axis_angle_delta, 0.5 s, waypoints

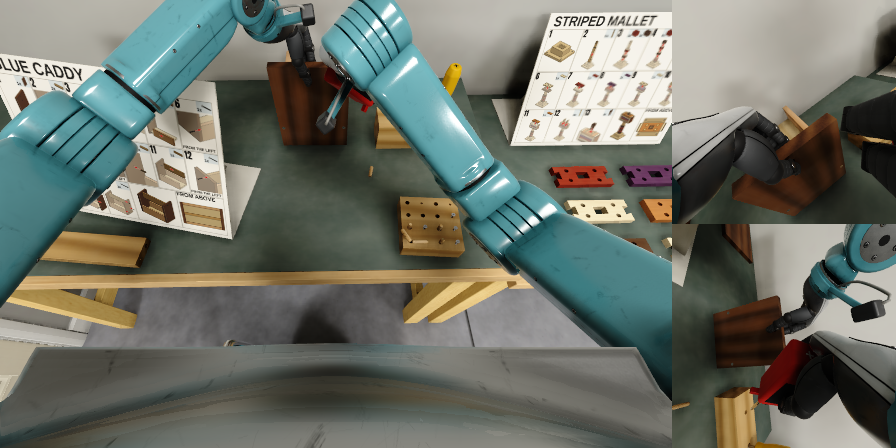R 570 -36 1031, 36 -39 -85, 83 55 11, 33, tips -3 24 121, 22 69 125, 6 75 126. L 665 55 989, -4 -26 -97, -99 10 1, 11, tips 16 -29 125, 21 -55 124, 5 -55 124. Base. Head 0 62. Camera 125 0 1364, 47 0 -88, 0 -100 0

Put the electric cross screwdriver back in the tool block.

right position: 6.3 -6.3 1.8; rotation: 0.68 0.23 -0.69 32.3; gripper: 1.8; thumb: 0.9 2.8 -0.8; index: -0.1 -1.8 -0.6; middle: -0.1 -1.3 -0.4
left position: 0.2 0.2 -0.1; rotation: 0.16 -0.35 -0.92 0.4; gripper: 0.0; thumb: -0.1 -4.8 -2.6; index: -0.3 3.2 -2.1; middle: 0.0 0.8 -0.4
base: 0.0 0.0 0.0
